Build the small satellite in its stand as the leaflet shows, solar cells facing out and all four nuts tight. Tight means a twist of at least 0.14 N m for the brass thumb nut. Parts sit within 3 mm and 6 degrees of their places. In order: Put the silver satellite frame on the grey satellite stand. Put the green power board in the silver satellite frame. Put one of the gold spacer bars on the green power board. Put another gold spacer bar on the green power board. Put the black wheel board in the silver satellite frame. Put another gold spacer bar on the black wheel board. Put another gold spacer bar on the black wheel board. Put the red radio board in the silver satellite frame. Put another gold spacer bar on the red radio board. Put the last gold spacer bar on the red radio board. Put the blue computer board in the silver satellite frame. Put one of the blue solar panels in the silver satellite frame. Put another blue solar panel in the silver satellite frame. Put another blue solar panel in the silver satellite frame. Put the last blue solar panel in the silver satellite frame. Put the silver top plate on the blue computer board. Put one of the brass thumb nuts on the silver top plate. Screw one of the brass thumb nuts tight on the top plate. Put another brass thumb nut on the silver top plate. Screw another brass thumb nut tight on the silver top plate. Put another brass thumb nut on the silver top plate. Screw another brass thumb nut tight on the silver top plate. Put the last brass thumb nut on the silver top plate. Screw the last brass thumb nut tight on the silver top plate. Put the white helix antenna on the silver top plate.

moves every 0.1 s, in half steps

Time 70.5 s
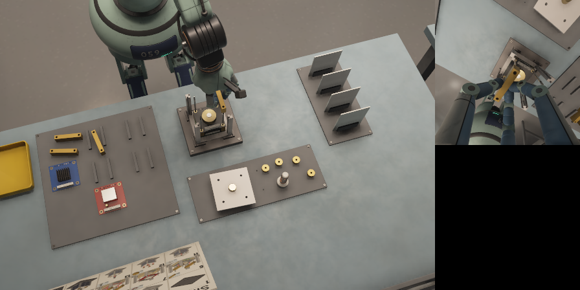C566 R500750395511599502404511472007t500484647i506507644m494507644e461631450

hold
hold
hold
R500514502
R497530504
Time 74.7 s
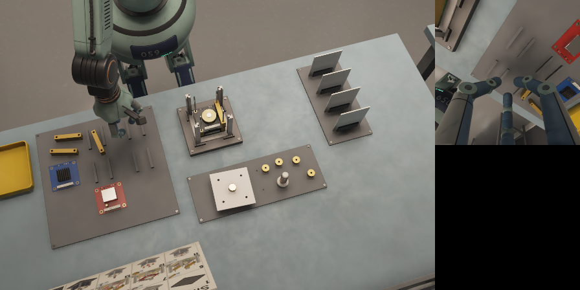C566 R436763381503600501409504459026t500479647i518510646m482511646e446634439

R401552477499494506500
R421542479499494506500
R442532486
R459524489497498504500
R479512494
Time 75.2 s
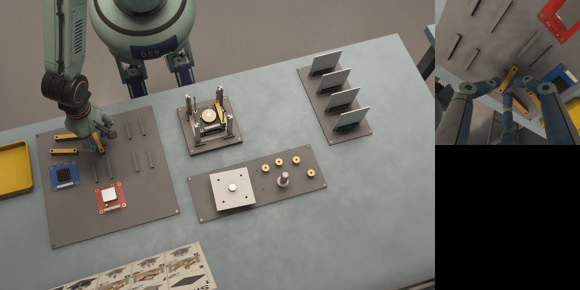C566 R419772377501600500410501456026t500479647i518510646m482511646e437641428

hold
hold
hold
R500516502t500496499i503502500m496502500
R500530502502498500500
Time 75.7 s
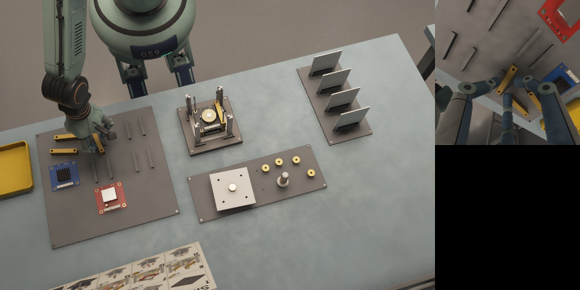C566 R419775377500600500410500455029t500477647i519511646m480512646e437642427

R500530502
R500524500t500499500
R502514502
hold
hold
hold
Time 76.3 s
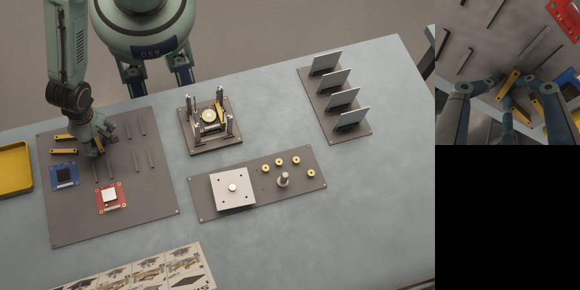C566 R419779378500600501411500455034t500475646i521512646m478513646e436645424

Rt500504500i496498500m504498500
R498498500
Rt500504500i496498500m504498500
Rt500504500i496498500m504497500
Rt500504500i496498500m504497500
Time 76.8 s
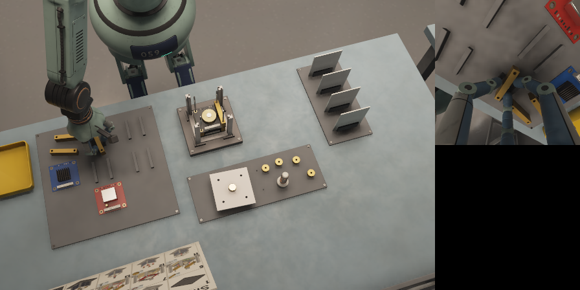C566 R418779378500600501411500455023t500481646i517510647m483510646e436645424

Rt500504500i496497500m504497500
Rt500504500i496497500m504498500
Rt500499500i496497500m504497500
Rt500499500i501500500m505497500
Rm505497500
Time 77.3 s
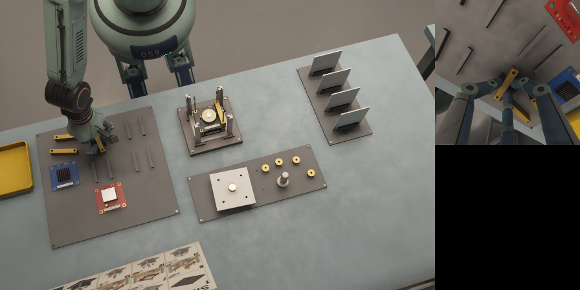C566 R418779378500600501411500455016t500481647i513508647m488508647e436645424

R498500502m505497500
Rt500503499i496498499m503498498
R500500500t500508497i490494496m507495495
Rt500512495i486492493m510492492
Rt500512494i489492493m510491492
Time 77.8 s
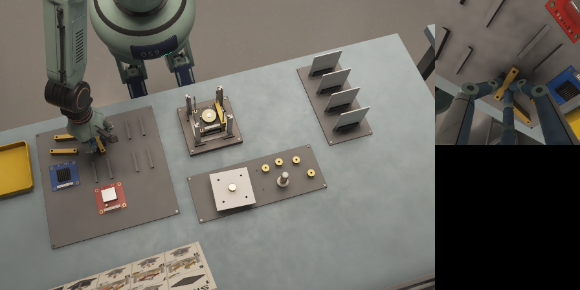C566 R418779378500600501411500455008t500483647i507506644m494506645e436645424

R502488500500498500500i491493494m510492493
R504470503500494500500
R515454507500480502500t500511495
R531446510500460502500
R551446513500438502500
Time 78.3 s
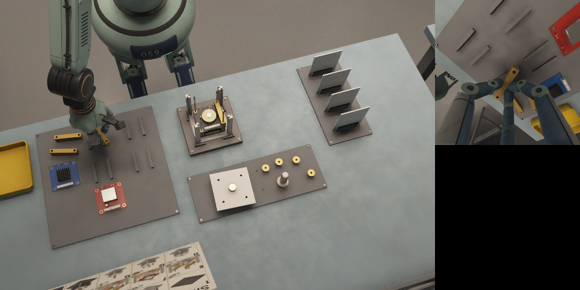C566 R423768379499600500424499435007t500483646i507506644m494506644e439639431

R567456512502420502500
R575460512502410502500
R579458514502406502500
R579458514504408503500
R578462516504408503500
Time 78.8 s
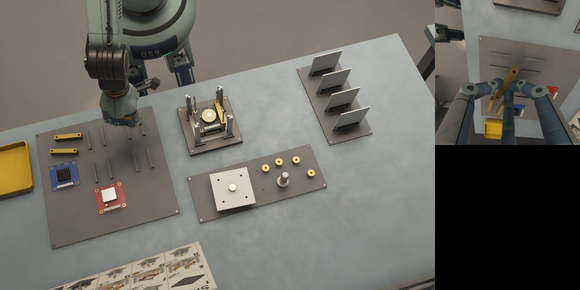C566 R444757383495600499499499400007t500483646i507506644m494506644e449632443

R579462514504406501500
R578464516505406503500
R579464514505408503500
R577464512505408503500
R578466510505408503500
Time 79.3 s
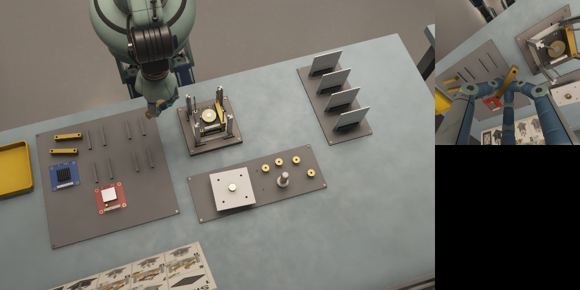C566 R466746386493600498577504437007t500483646i507506644m494506644e454629453

R573474513505412503500
R571482513508416502500
R569492512507418504500
R565500511505424503500
R553502509506436501500
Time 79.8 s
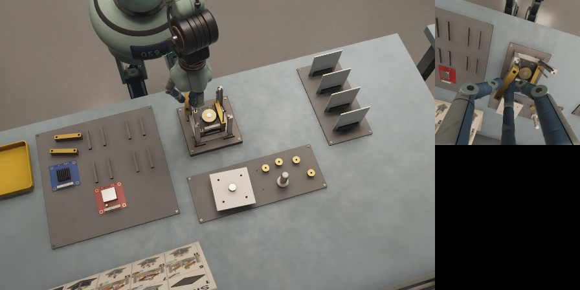C566 R485743390491600497599509509007t500483646i507506644m494506644e458629454

R538508506504454501500
R522518503502472500500
R510516500502486500500i492493494m508491494
R504508499
hold
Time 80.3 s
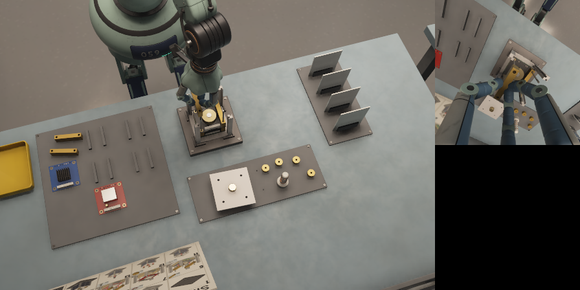C566 R489746390490600498596510528007t500483646i507506644m494506644e461630451

hold
hold
R500500500498502498500
R500502498499502496500
R500506498501500496500
R500510500
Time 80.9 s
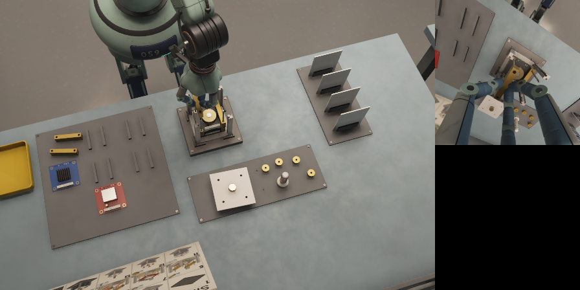C566 R489747390493600498596508527007t500483646i507506644m494506644e461630451

R500510500
R500510500
R498512500
R498510500
R500506500
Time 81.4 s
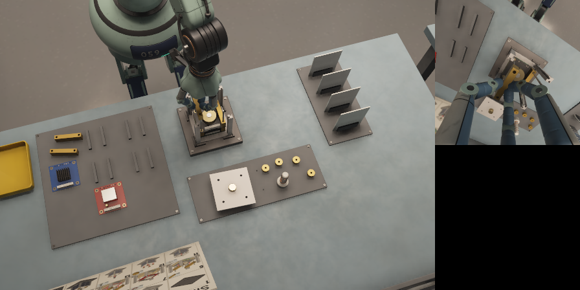C566 R489750390493600498596508527007t500483646i507506644m494506644e461631449

R500502500
hold
hold
R500518500
R502536500
R502546498
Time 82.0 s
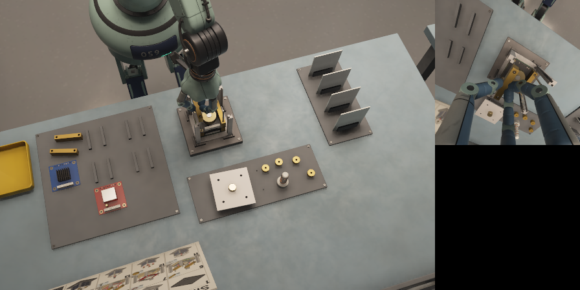C566 R489754390493600498596508527007t500483646i507506644m494506644e463632447

R502548498
R502542498
R502536500
R500530502
R500522502i492493495m509492494
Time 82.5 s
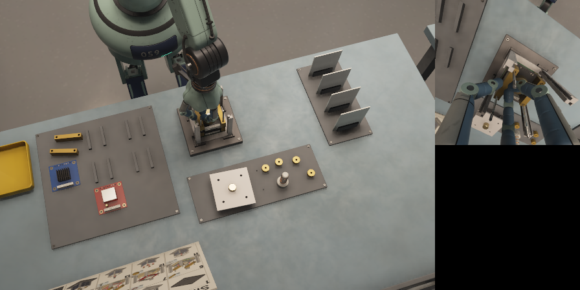C566 R489765390493600498596508527007t500483646i507506644m494506644e466637440

R500512502
hold
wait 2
Rt500506497i496497497m505496497
Rt500501500i499500500m501500500
Rt500498500i502501500m498501500
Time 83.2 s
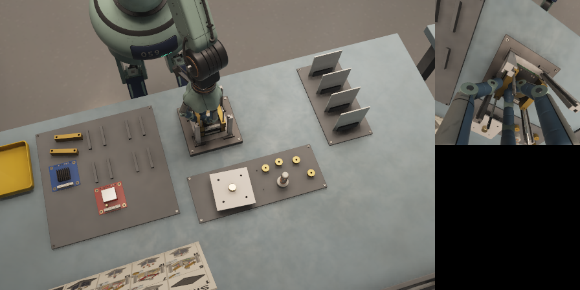C566 R489767390493600498596508527008t500482647i507506644m494506645e467637439

R500500498t500496500i504502500m496502500
Rt500496500i504502500m496502500
Rt500497500i504502500m495502500
Rt500501500i505502501m493503501
hold
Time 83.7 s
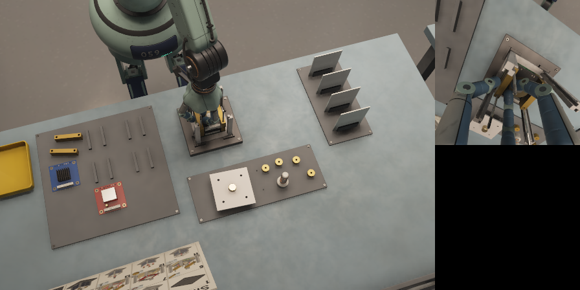C566 R489767390493600498596508527018t500478647i512509645m489509645e467637439

hold
R500500500i502501501m497501501
hold
R498500500i502501501
Rm498501501
R500500500
hold
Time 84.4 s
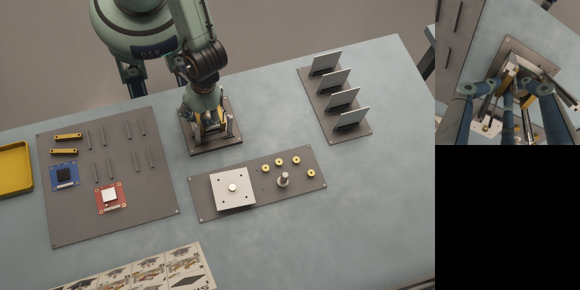C566 R489767390493600498596508527022t500479647i515510646m485510646e467637439

R500490500
R498470500
R498446500i501500500m499500500
R498426500i502500500
R493420496500506500500m499500501
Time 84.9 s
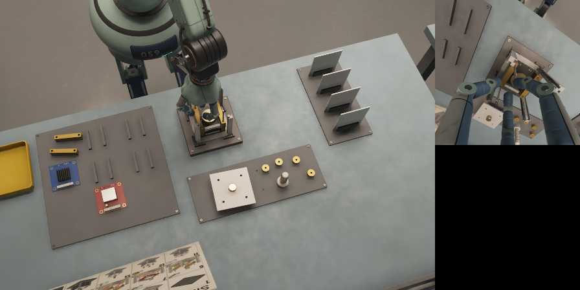C566 R489756389493600497596508527024t500479647i516510646m483511646e463633446

R482432488500514500500i502500501
R465454472500524500500m499500501
R445480458498540498500m499499500
R430506443499554496500
R419528426496562497500
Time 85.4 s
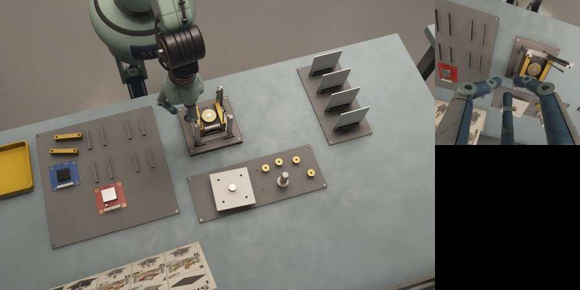C566 R477746381495600499600505497026t500479647i518510647m482510647e458631447

R415542419496566497500
R416548423496568497500
R414552425498568498500
R410554424498568498500
R412556424496566497500
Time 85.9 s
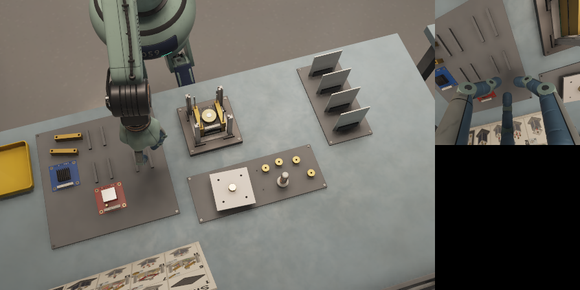C566 R453759360497600500578502438026t500479647i518510647m482510647e452642428

R415556425496566497500
R424550433498558498500
R434544445498550500500
R447534458498542500500
R463524470498530500500
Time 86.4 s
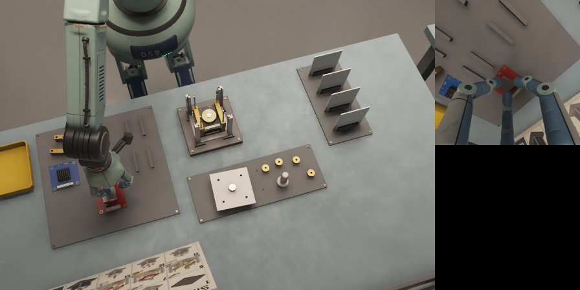C566 R433771343500600501537501407026t500479647i518510647m482510647e442656412

R479514481500518500500
R491506492
R498502498
hold
hold
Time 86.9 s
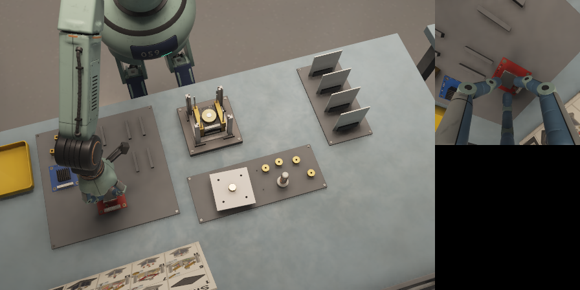C566 R430773341500600501529501404026t500479647i518510647m482510647e441659410

R500504500498500500500t500488500i509506500m490506500
R498510502t500485500i513508500m487508500
R495520503
R497526504
R499528504498498500500
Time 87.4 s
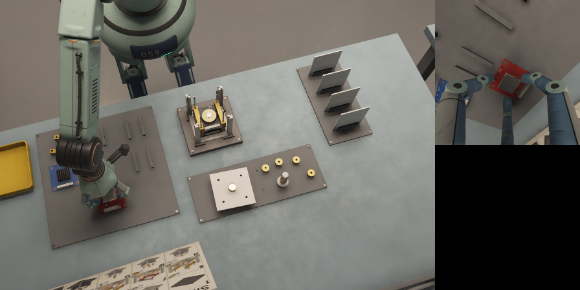C566 R430778341500600500529500404055t500465647i531518647m469518647e440660409

R499524504
R500514502
R500506500
hold
R500500500
Rt500506500i495497500m505497500
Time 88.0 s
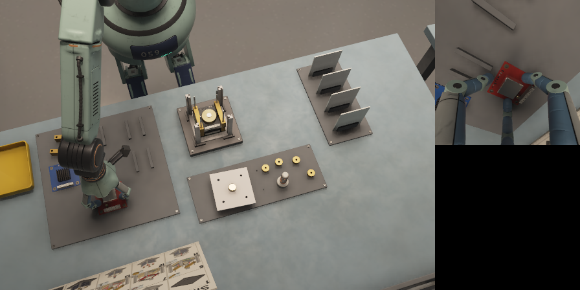C566 R430781342500600499530499405056t500465647i531518647m469518647e440661408

hold
Rt500506500i495497500m505497500
Rt500506500i495497500m505497500
Rt500506500i495497500m505497500
Rt500506500i495497500m505497500
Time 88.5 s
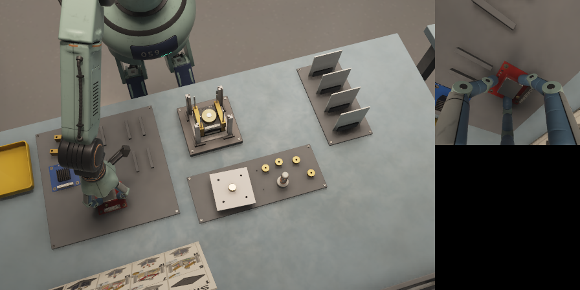C566 R430781342500600499530499405039t500474647i525514647m475514647e440661408

Rt500506500i499500500m501500500
Rt500505500i500500499
R500502500t500505500m500501499
Rt500506500
Rt500503498i494497498m506497498
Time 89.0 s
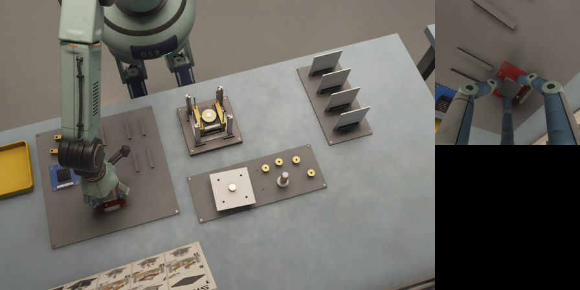C566 R430781342500600499530499405035t500482647i526514647m475514647e440662408

Rt500506497i488494496m513493496
Rt500509495i482490493m519489492
Rt500510495i481491492m519490492
Rt500510495m518492492
Ri482493492
hold
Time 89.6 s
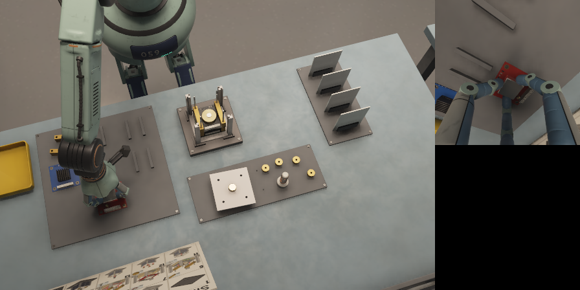C566 R430781342500600499530499405030t500484646i524512646m477512646e440662408

hold
R502480502
R507460508
R527444520
R546436534i481494492m519493492
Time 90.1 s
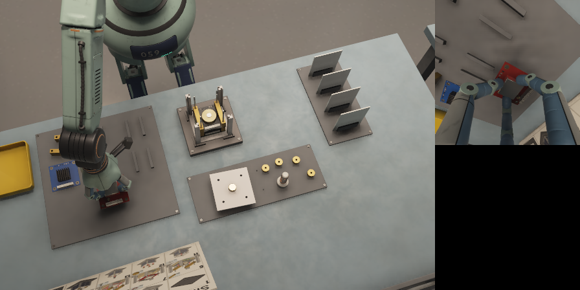C566 R434771345500600499530499405029t500484645i523512646m477512646e442656412

R565432550502502500500
R577438561502502500500
R584442569
R587444571
R587448573
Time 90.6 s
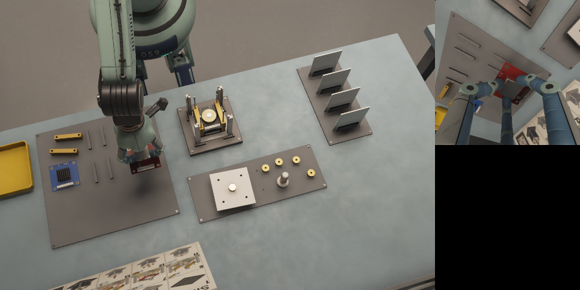C566 R456755362500600499529499404029t500484645i523512646m477512646e451640430

R585454573
R587458573502502498500
R589462574i481494492m519494492
R590472576
R590484578
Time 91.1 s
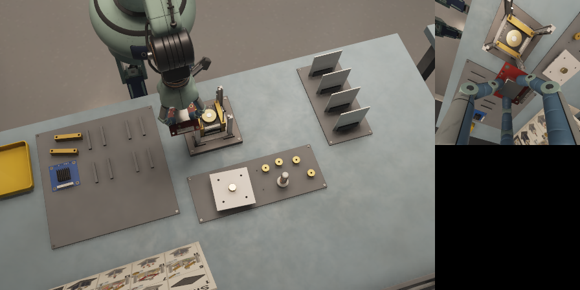C566 R480745383500600499528499404029t500484645i523512646m477512646e457631448

R576496567
R562504554
R546512536
R530518525502500498500
R516512513t500508497m520495492
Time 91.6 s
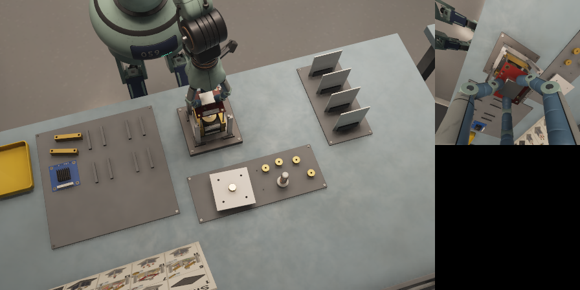C566 R494747394500600500528500404029t500484645i523512646m477512646e460630453

hold
R500500500
hold
hold
hold
R502502500498500500500t500507496i480495492
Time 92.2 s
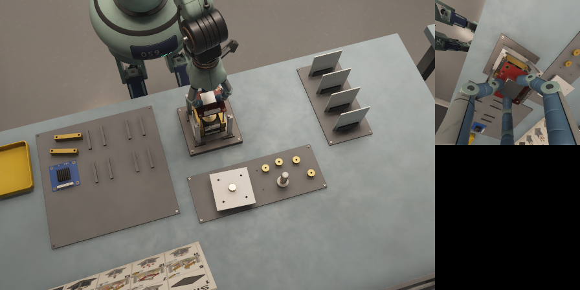C566 R494748394500600500528500404029t500485645i523513646m477513647e460630452

R502506502496500501500
R502508502494500501500
R500510500
R500510498
R500510498
